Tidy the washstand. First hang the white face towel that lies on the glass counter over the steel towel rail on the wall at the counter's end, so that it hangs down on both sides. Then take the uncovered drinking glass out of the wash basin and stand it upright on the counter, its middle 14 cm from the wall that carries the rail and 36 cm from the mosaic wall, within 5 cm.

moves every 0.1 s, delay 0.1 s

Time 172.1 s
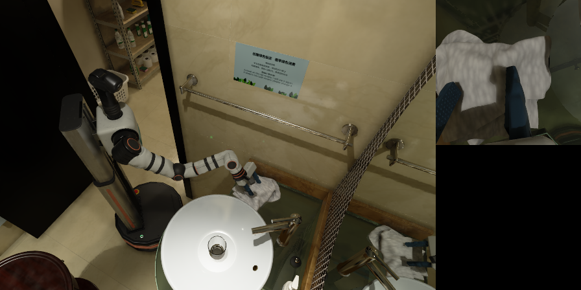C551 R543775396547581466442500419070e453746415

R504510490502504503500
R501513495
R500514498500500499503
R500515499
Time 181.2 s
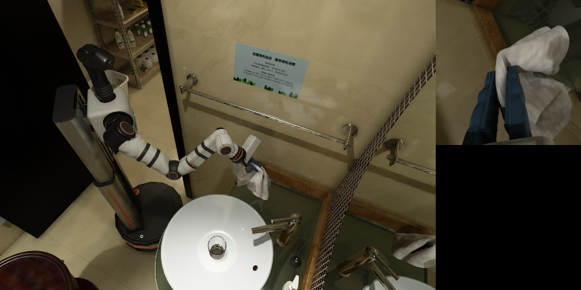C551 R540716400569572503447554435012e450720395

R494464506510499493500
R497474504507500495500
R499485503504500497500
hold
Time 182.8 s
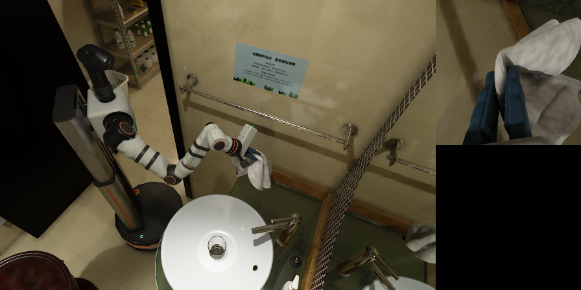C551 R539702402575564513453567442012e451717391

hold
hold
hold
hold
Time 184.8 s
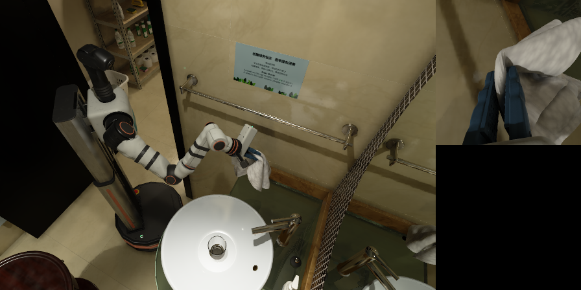C551 R539702402575564513453567442012e451717391

hold
hold
hold
hold
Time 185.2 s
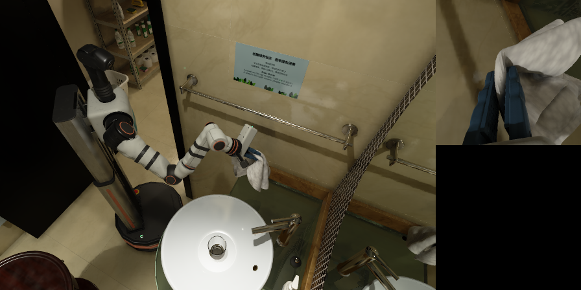C551 R539702402575564513453567442012e451717391

hold
hold
hold
hold
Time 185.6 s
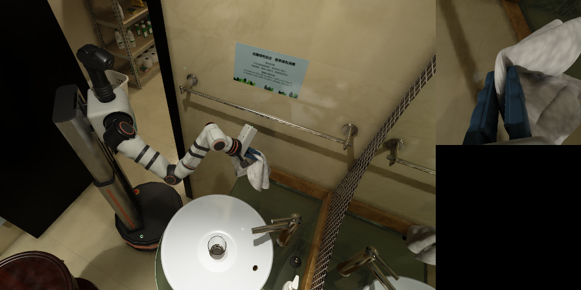C551 R539703402575564513453567442012e451717391

hold
hold
hold
hold
hold
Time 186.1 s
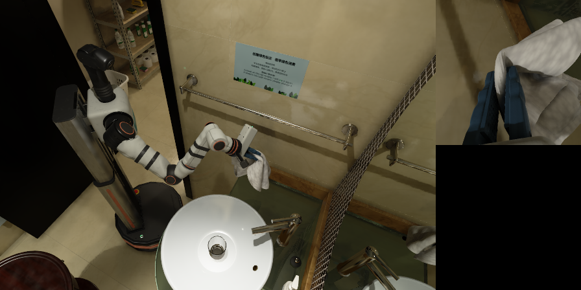C551 R539702402575564513453567442012e451717391

hold
hold
hold
hold
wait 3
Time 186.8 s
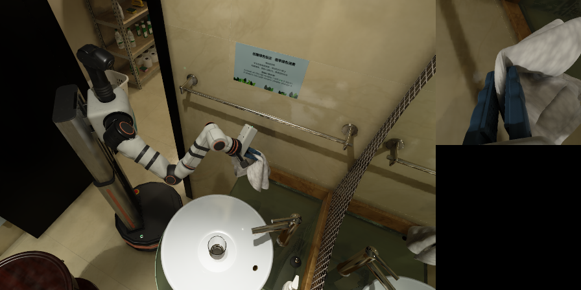C551 R539702402575564513453567442012e451717391

hold
hold
hold
hold
hold
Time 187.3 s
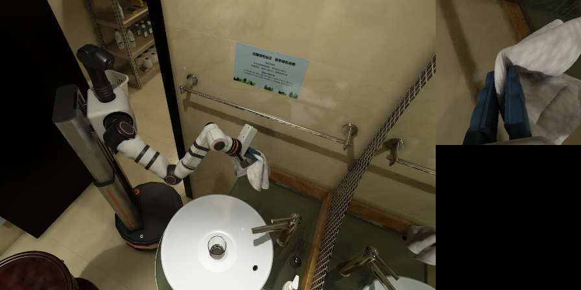C551 R539703402575564513453567442012e451717391

hold
hold
hold
hold
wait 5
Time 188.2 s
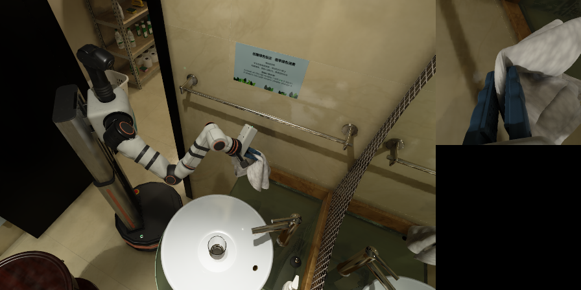C551 R539702402575564513453567442012e451717391

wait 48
R498487501505500496500
R497474501509500493500
R497465498512500491500
R497459497514501489500
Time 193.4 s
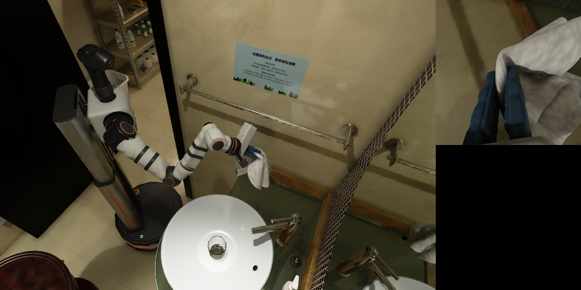C551 R538695401579558518457574448012e450714383

R495454499515500488500
R493450502515499488500
R491447504514497489500
R489446505512495490500
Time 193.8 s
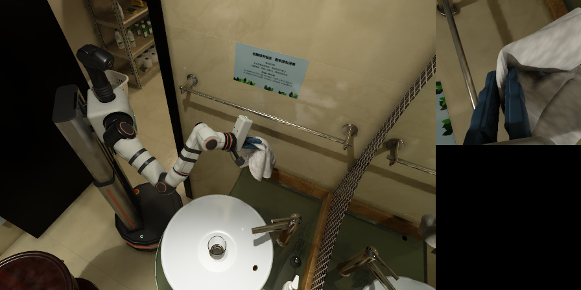C551 R536675401587540528470589466011e446705372

R487445507511494491500
R487444510511494491500
R488443511510495490500
R488442511510495491500
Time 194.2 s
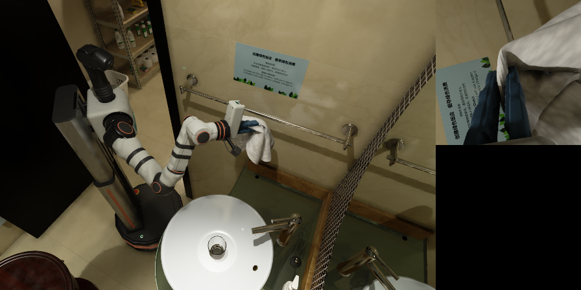C551 R531651403588523541485597480011e450697372

R489443513510494492500
R489444517509494492500
R489444519508494492500
R489443521508494493500
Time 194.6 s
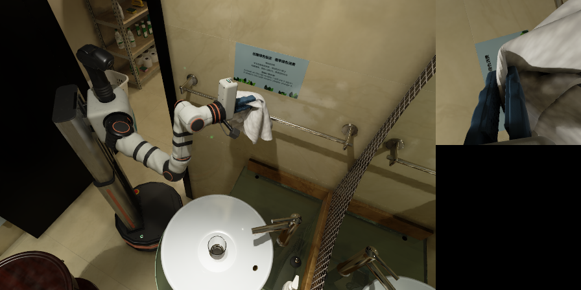C551 R526627409586507551496600492011e461687386

R490445521507494494500
R491448521507494495500
R491454523506495495500
R491462525505496495500
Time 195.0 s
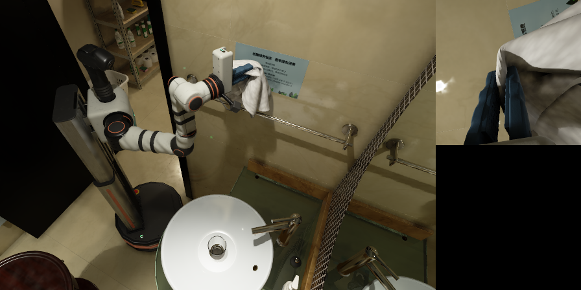C551 R523604419580497560503600501011e465669402

R496474528504498496500
R502484530503499498500
R506492532
R506495532
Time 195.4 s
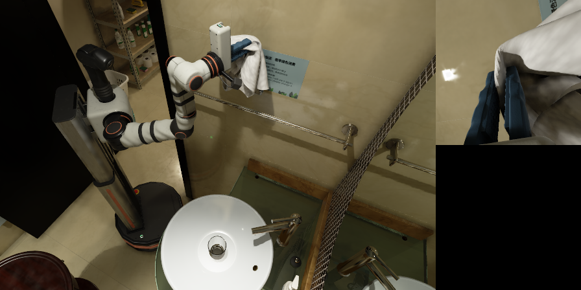C551 R522594431578492562506600505011e464663413

R505497528
R503497522
R500498512
R498498504
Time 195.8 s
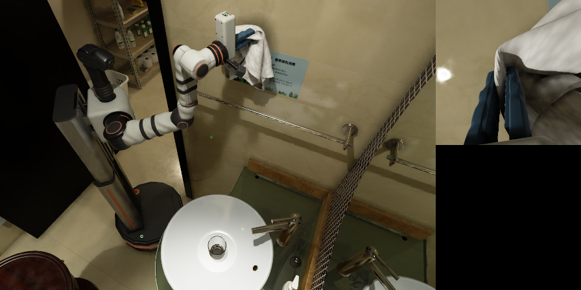C551 R525593442578492562506600505011e464662420

hold
hold
hold
hold
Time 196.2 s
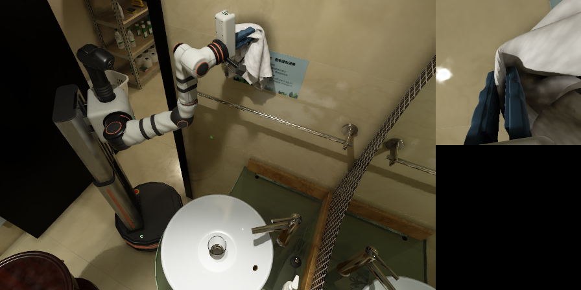C551 R525593442578492562506600505011e464662421

hold
R498499501
hold
hold
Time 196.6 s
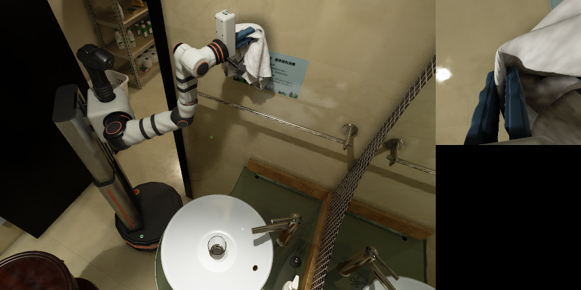C551 R525593442578492562506600505011e464662421

hold
hold
hold
hold
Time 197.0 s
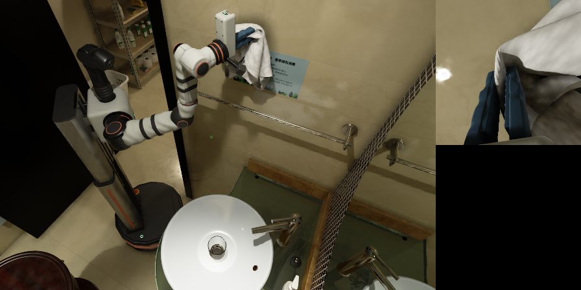C551 R525593442578492562506600505011e464662421

hold
hold
hold
hold
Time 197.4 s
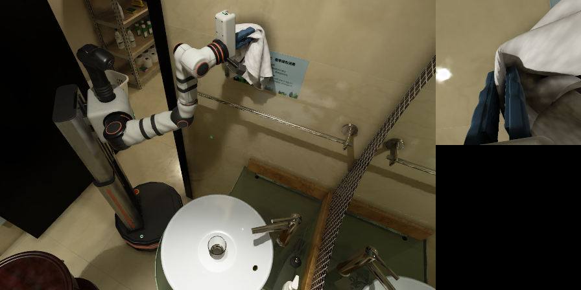C551 R525593442578492562506600505011e464662421

hold
hold
hold
hold
hold
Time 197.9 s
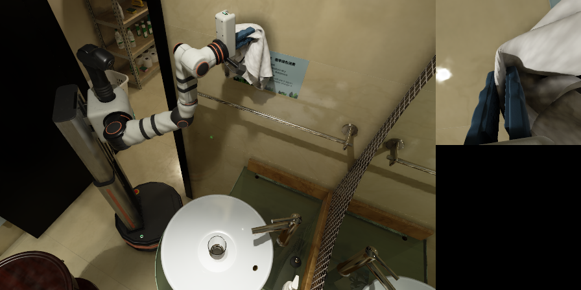C551 R525593442578492562506600505011e464662421

hold
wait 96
R495506489500504499500
R492514475500509500500
R489519464500513502500
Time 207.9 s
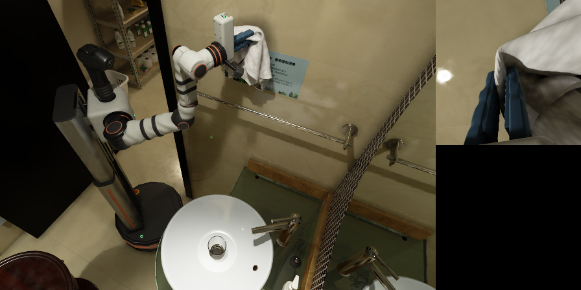C551 R524597437582492557507600505011e465666419

R488522458499516503500
R489529458499517504500
R493536462500517506500
R500544472503515509500
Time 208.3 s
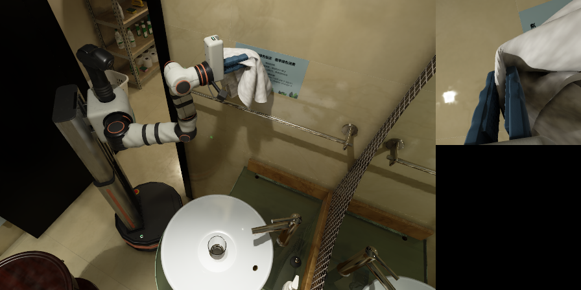C551 R520609419594497535502600503011e467678412

R505551481505512512500
R509554487505511513500
R510554488505510514500
R509554489506510514500
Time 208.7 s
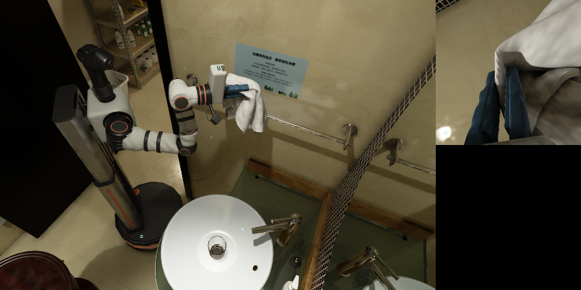C551 R523632411597511520486598512011e465693407

R507555490506510514500
R505555493507510513500
R504555496508510513500
R503554501509510514500
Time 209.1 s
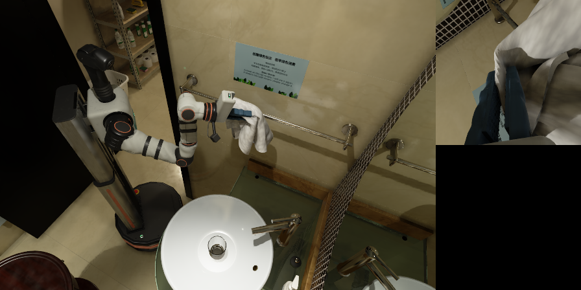C551 R527657408596528507471592526010e460707404

R501552504509509513500
R500552505509509513500
R500552505510510513500
R499553505510510513500
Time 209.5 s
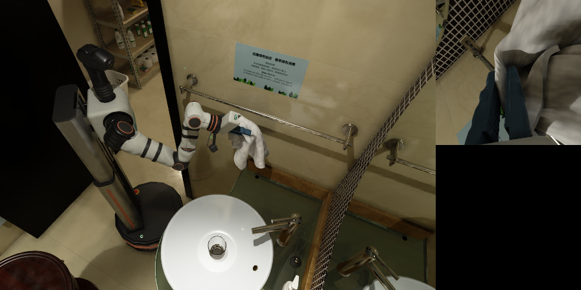C551 R528680409589545499460580544010e455718409

R498553506509509513500
R497551509508509513500
R495547512506508513500
R494542516504508513500
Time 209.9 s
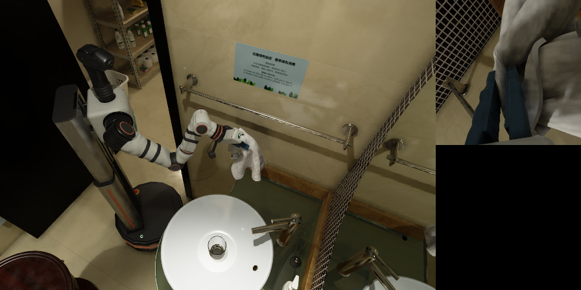C551 R527703412578562494452566558010e448726415

R493538518503507513500
R493536517502507514500
R493535516502507514500
R492535516503506514500
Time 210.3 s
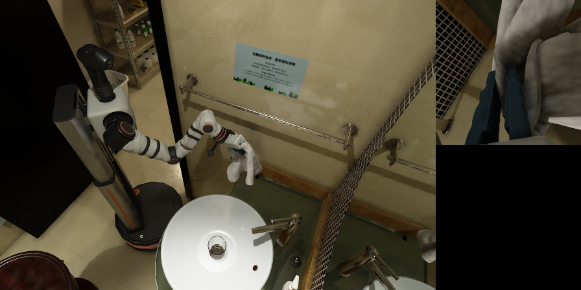C551 R525720420563576488447554566010e445728426

R490533516502506513500
R491527514502505511500
R493520511502504508500
R496510505
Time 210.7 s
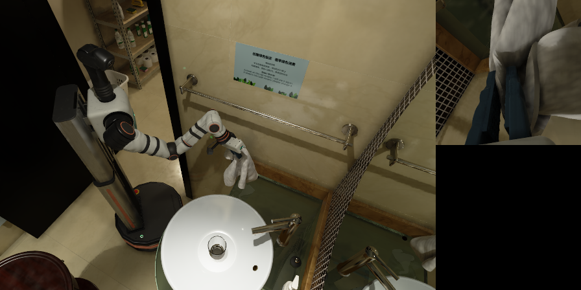C551 R522733425549586486445543571010e443728431

hold
R498499501
hold
hold
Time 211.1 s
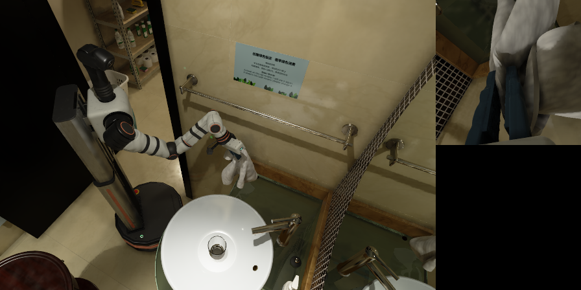C551 R521734426549586486445543571010e443728431

hold
hold
hold
hold
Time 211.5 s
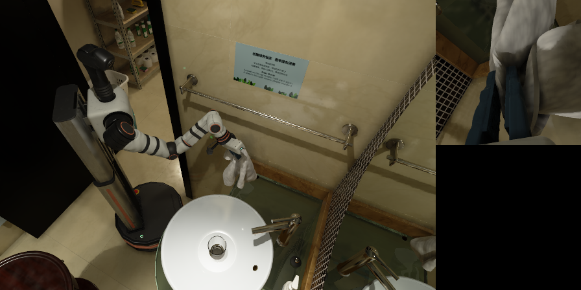C551 R521734426549586486444543571010e443728431

hold
hold
hold
hold
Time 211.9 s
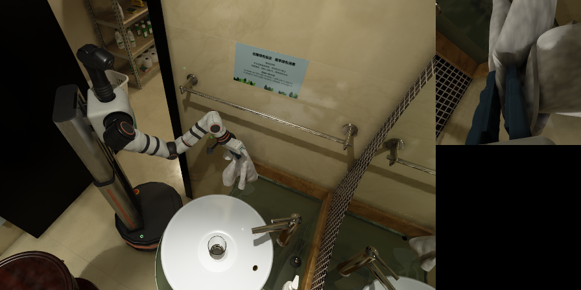C551 R521734426549586486445543571010e443728431

hold
hold
hold
hold
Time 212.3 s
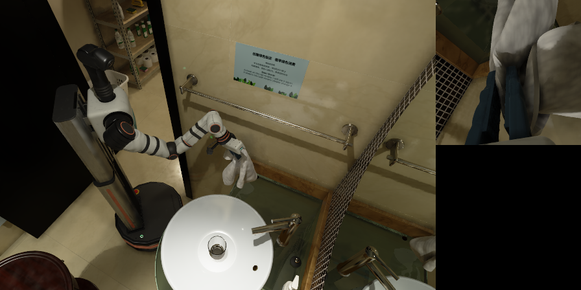C551 R521734426549586486444543571010e443728431

hold
hold
hold
hold
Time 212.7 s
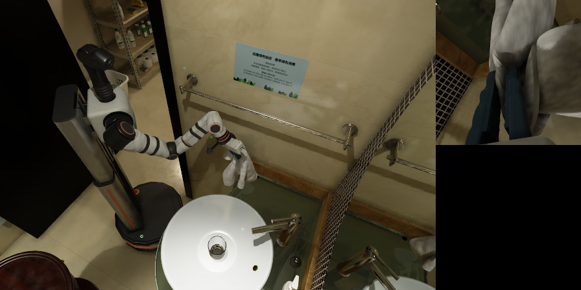C551 R521734426549586486444543571010e443728431

hold
hold
hold
hold
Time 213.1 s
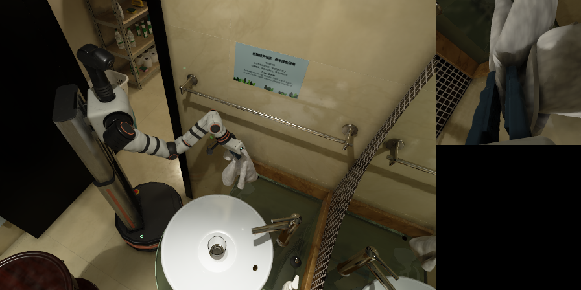C551 R521734426549586486444543571010e443728431

hold
hold
hold
hold
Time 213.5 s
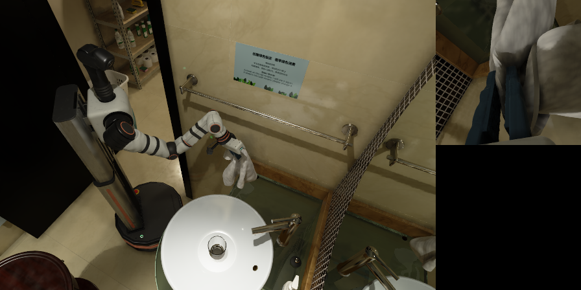C551 R521734426549586486444543571010e443728431

hold
hold
hold
hold
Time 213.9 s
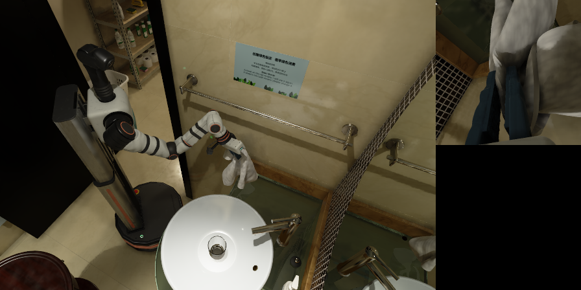C551 R521734426549586486444543571010e443728431

hold
hold
hold
hold
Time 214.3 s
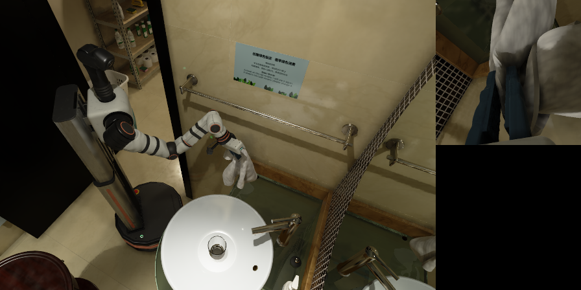C551 R521734426549586486444543571010e443728431

hold
hold
hold
hold
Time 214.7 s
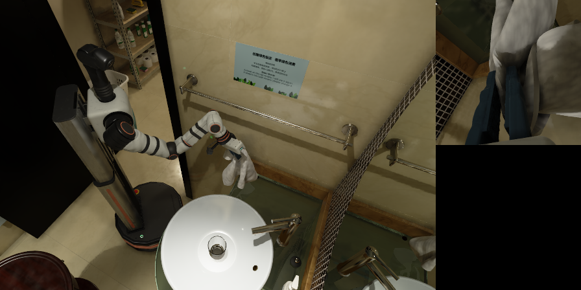C551 R521734426549586486444543571010e443728431

hold
hold
hold
hold
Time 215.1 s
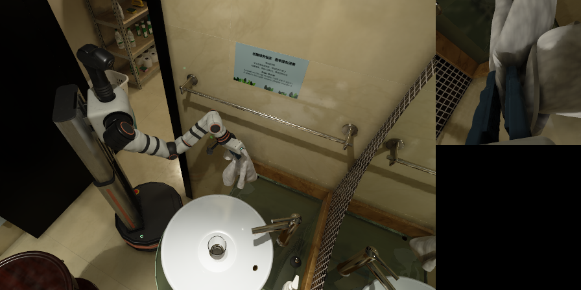C551 R521734426549586486444543571010e443728431

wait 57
R500498500498496501500
R501498499495492501500
R502497497493488500500
R502497497492485500500
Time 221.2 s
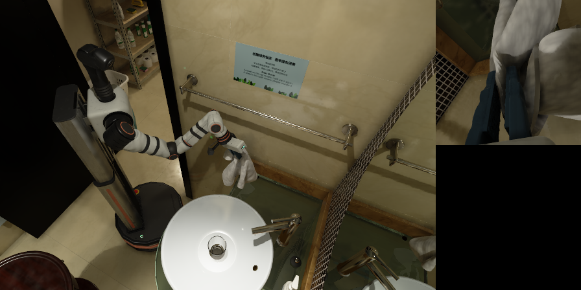C551 R522733425550586486437547562010e443728430

R502497497491484500500
R502497497491484500500
R503497498491483500500
R503497498491483500500
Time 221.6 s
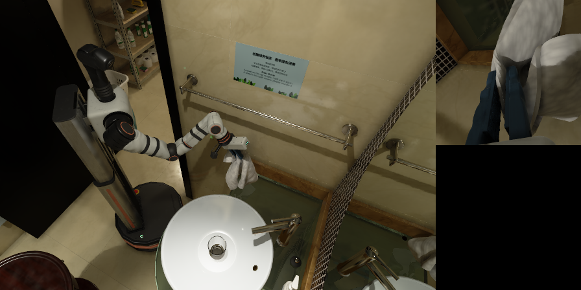C551 R524732423552584487424553537010e443728428

R502496497491484500500
R502496497491484500500
R502496497490484499500
R502497497490483499500
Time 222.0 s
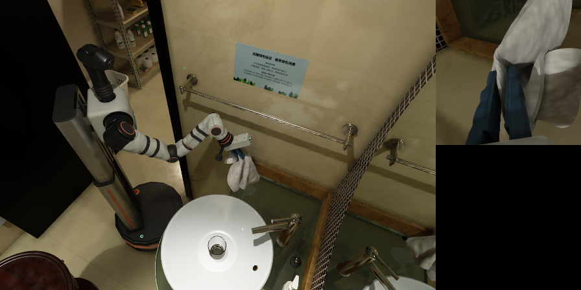C551 R526731422555583488418556510010e444729426

R502498498491483500500
R503498498491484500500
R503497498491484500500
R502497498491484500500
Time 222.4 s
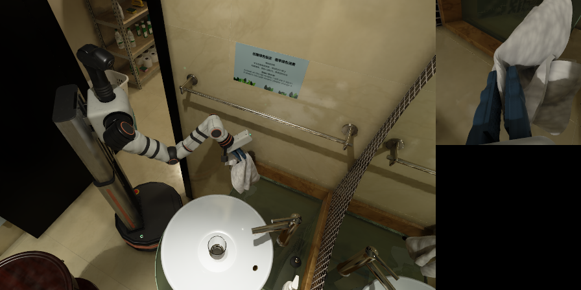C551 R527731421557581491419555481009e444729424

R502497497490484499500
R502497497490484499500
R503498497490484499500
R504500496490484499500
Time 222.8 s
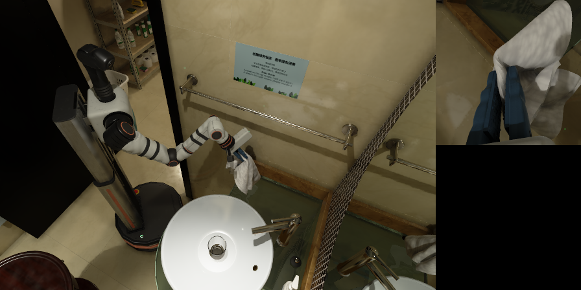C551 R529730419560580493427551454009e445729421

R503500496490484498500
R502499497490485498500
R502498497489485498500
R503498498489484498500
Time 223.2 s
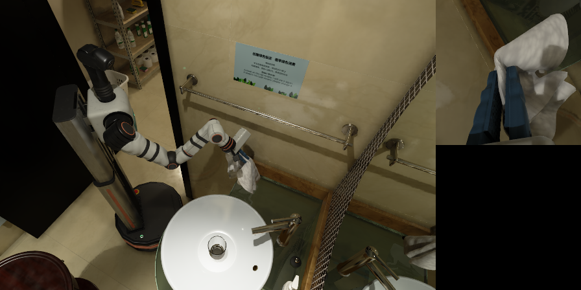C551 R531730417563577494441543431009e444730418

R504499498490484498500
R504499497490485499500
R503499497489485499500
R503498497489484498500
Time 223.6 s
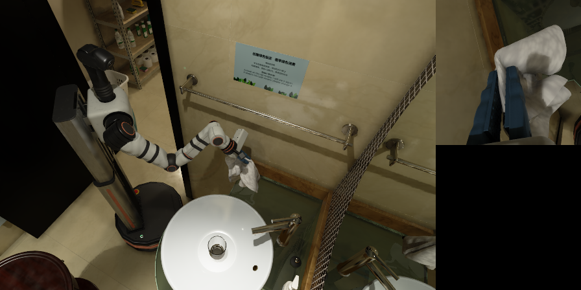C551 R533730415565576497460531413009e444730415

R503498497490484498500
R503498498490485498500
R503499498490485498500
R503499499491486499500
